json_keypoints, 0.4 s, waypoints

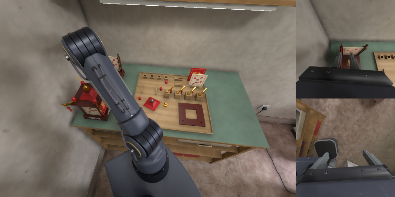R 341 -463 348, 0 0 -100, 0 -100 0, 110. L 56 832 227, 44 52 -73, 77 -64 0, 24. Base. Head 62 55. Camera 4 65 723, 27 51 -82, 88 -47 0
{"right": {"points": [341.2, -462.8, 468.0, 341.1, -397.9, 347.9, 341.1, -527.9, 348.0]}, "left": {"points": [4.0, 769.1, 315.2, 73.1, 817.9, 227.3, 39.5, 845.9, 227.3]}, "base": [0.0, 0.0, 0.000], "head": [1.081, 0.959]}

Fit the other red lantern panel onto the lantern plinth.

{"right": {"points": [341.8, -463.2, 467.7, 341.5, -398.1, 347.8, 341.5, -528.1, 347.7]}, "left": {"points": [88.5, 730.4, 344.2, 171.1, 740.9, 255.0, 154.0, 781.2, 254.7]}}
